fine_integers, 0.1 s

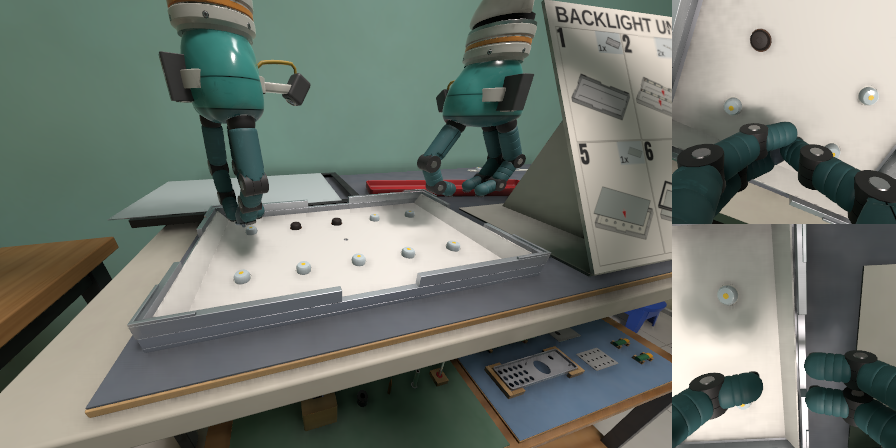R 431 -258 882, -1 -1 -100, -1 -100 1, 24, tips 0 -21 130, 12 20 131, -12 20 131. L 434 16 888, 2 2 -100, -92 -38 -2, 0, tips 0 6 144, 12 0 144, -12 -13 146. Base. Head -14 26. Camera 190 -23 980, 87 -22 -44, -25 -97 0
43066,-25839,88242,31355,-153,-93,2438,0,-2134,12950,1152,2005,13079,-1151,2024,13063,43353,1631,88816,-25938,17281,-74,0,0,620,14399,1151,17,14401,-1152,-1311,14643,0,0,0,-2486,4516

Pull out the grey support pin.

43002,-26020,87870,31354,-144,-93,2421,0,-2143,12948,1151,2034,13092,-1152,1953,13110,43300,4932,88752,-24594,19340,-13,60,0,-691,13659,1151,824,13992,-1151,112,14025,-1,-2,0,-2483,4514
